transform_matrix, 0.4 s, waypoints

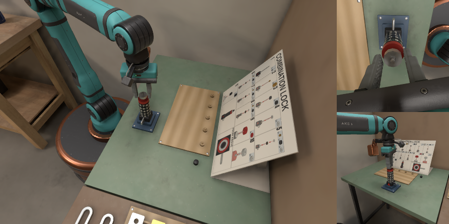R 345 -278 161, 0 0 -100, -100 10 0, 36. Camera 406 -769 655, 4 63 -78, 100 -6 0
matrix: -0.099 -0.995 0.004 0.345 -0.995 0.099 0.001 -0.278 -0.002 -0.004 -1.000 0.161; gripper: 0.036

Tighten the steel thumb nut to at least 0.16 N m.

matrix: -0.045 -0.999 0.002 0.345 -0.999 0.045 0.002 -0.279 -0.002 -0.002 -1.000 0.160; gripper: 0.020
